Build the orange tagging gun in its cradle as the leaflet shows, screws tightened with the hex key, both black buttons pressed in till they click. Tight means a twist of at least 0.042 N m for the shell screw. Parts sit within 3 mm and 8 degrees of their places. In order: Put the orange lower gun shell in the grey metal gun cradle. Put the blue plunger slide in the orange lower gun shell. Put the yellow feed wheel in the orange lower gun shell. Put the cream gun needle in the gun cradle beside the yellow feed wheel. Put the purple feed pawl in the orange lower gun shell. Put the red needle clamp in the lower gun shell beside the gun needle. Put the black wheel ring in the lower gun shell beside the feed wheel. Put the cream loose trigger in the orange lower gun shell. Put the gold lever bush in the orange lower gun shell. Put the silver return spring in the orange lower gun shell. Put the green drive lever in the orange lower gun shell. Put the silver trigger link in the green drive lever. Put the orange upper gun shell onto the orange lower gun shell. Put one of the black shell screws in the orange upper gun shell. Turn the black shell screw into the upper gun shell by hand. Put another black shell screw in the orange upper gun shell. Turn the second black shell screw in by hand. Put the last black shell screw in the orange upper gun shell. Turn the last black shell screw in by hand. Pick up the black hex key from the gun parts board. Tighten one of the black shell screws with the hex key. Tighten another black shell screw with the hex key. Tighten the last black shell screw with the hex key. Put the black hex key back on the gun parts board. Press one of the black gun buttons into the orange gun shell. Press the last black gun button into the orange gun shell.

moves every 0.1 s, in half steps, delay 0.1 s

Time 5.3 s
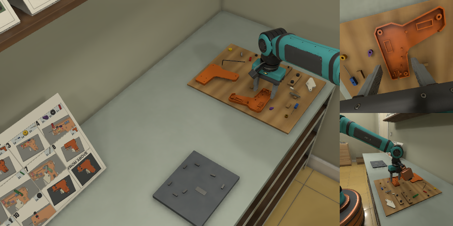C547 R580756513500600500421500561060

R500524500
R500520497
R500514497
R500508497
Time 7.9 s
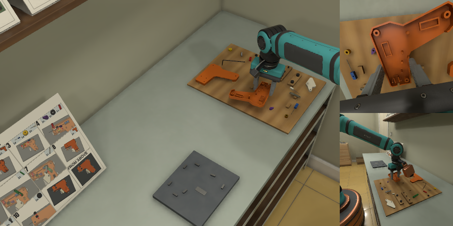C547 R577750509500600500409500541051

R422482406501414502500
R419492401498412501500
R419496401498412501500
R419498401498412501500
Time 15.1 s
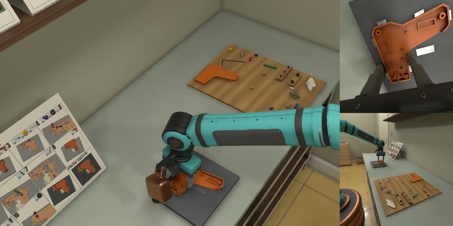C547 R502753420500600500575500433054

R573430554500534500500
R602456577500540500500
R621478590500544500500
R626490593500544500500
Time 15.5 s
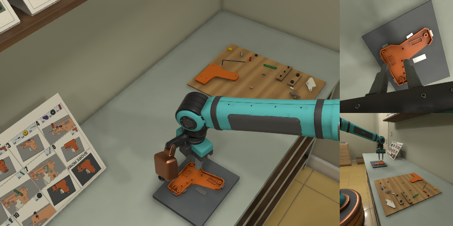C547 R516745430500600500559500419031

R627496595500544500500
R627498595500544500500
R626498596502544499500
R626498596502546499500
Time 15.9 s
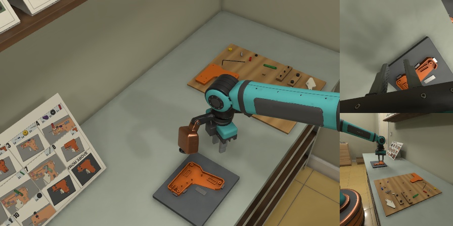C547 R537744446499600499537499407031

R626498596502546499500
R629500596502546499500
R629500596502544499500
R626500596503544497500
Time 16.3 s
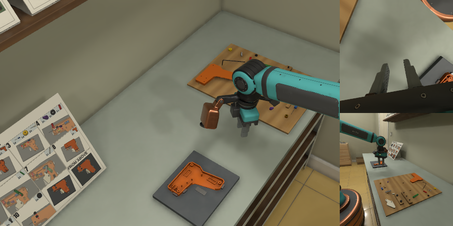C547 R557744462499600499511499401031

R626498596503544497500
R626498596503544497500
R627498597502544499500
R627498597502544499500
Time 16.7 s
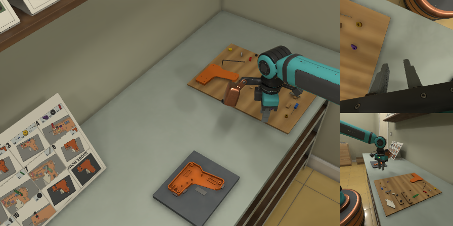C547 R578744477499600499486499401031

R626500596502544499500
R624504594500544497500
R621510590500542497500
R605522580500538497500
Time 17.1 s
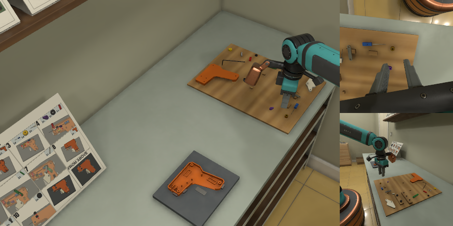C547 R600745495499600499459498409031

R582542562502534499500
R554552541503526497500
R529552520503518497500
R512538508
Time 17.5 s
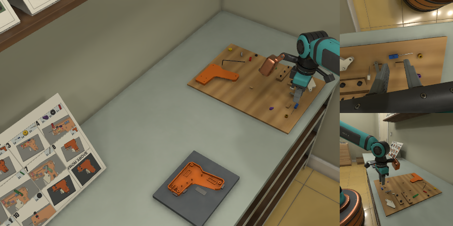C547 R609753502499600499446499416031

R503520500502504499500
hold
hold
hold
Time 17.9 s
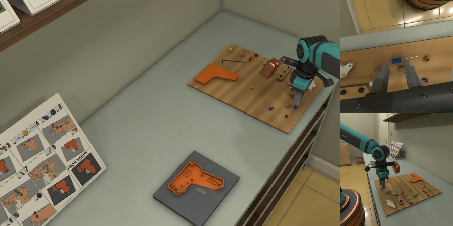C547 R609755502500600500445500416031

hold
hold
R497500497
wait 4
R500506497
R502516496
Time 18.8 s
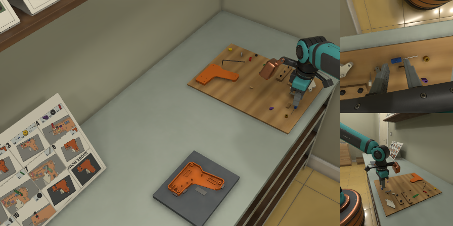C547 R609755502500600500445500416031

R502522496500502497500
R500522497
R499516498
R500512500500500500500
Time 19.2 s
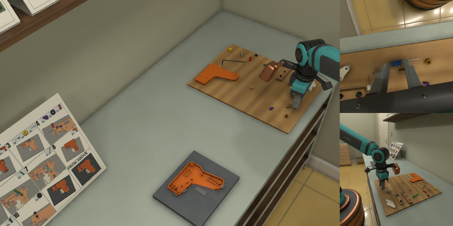C547 R609759501501600500445500417031

R502506499
R502504499
hold
hold
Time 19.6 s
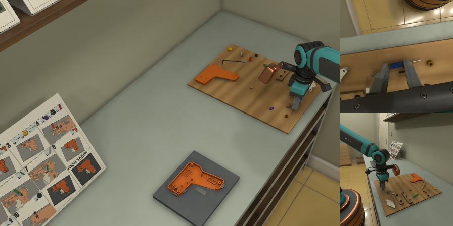C547 R609760502501600500445500417031

hold
R500498497500500500488
hold
hold
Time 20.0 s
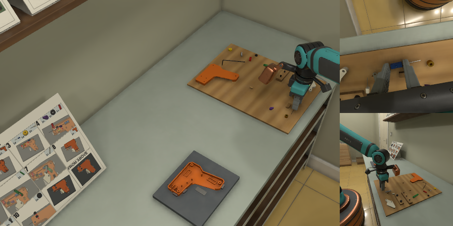C547 R609761502501600500445500417023

hold
R499496498
R499492498500500500495
R499486498
R500478497
R502472499
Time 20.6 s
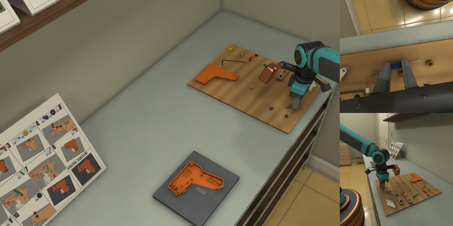C547 R609760502501600500445500417023

R502470499
R500472500
R499480498
hold
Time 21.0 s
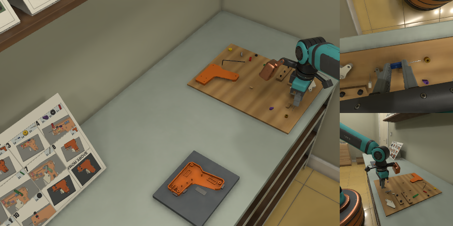C547 R609755502501600500445500417023

hold
hold
R495478494
R483460486
